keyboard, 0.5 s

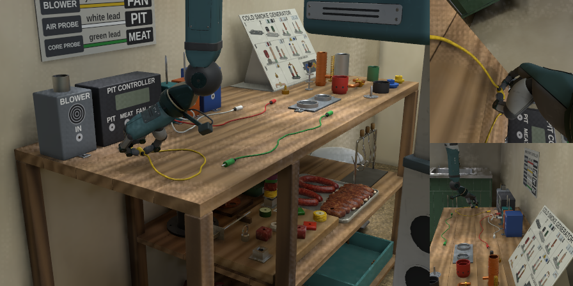R -172 369 1092, -22 84 50, -93 -2 -36, 2, tips 18 35 106, 19 58 108, 7 45 63. Base. Camera 1192, -1 30 95, 100 2 0

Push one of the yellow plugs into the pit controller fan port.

> d24 r38 w85 i10 q9 l17 x2 thumb 1 -3 2 index 0 2 1
